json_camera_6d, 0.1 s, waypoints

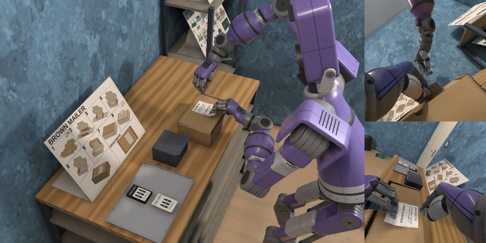R 93 -139 1744, -9 78 62, -76 35 -54, 0, tips 15 48 122, 22 50 125, 6 48 124, -12 51 121. L 153 -57 1741, -78 7 63, 40 82 41, 0, tips 15 -42 124, 20 -53 125, 4 -52 126, -12 -49 121. Base. Camera 2067, 0 -73 -68
{"right": {"position": [0.093, -0.139, 1.744], "rotation": [0.640, 0.520, -0.566, -0.763, 0.349, -0.544], "gripper": 0.000, "thumb": [0.015, 0.048, 0.122], "index": [0.022, 0.050, 0.125], "middle": [0.006, 0.048, 0.124], "ring": [-0.012, 0.051, 0.121]}, "left": {"position": [0.153, -0.057, 1.741], "rotation": [0.488, -0.563, 0.667, 0.396, 0.824, 0.405], "gripper": 0.000, "thumb": [0.015, -0.042, 0.124], "index": [0.020, -0.053, 0.125], "middle": [0.004, -0.052, 0.126], "ring": [-0.012, -0.049, 0.121]}, "base": [0.000, 0.000, 0.000]}

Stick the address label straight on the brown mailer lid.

{"right": {"position": [0.093, -0.139, 1.744], "rotation": [0.640, 0.520, -0.566, -0.763, 0.349, -0.544], "gripper": 0.000, "thumb": [0.021, 0.081, 0.100], "index": [0.018, 0.025, 0.111], "middle": [0.005, 0.038, 0.118], "ring": [-0.012, 0.051, 0.121]}, "left": {"position": [0.153, -0.057, 1.741], "rotation": [0.488, -0.558, 0.671, 0.385, 0.828, 0.408], "gripper": 0.000, "thumb": [0.015, -0.054, 0.119], "index": [0.020, -0.046, 0.122], "middle": [0.004, -0.048, 0.124], "ring": [-0.012, -0.048, 0.120]}, "base": [0.000, 0.001, 0.000]}
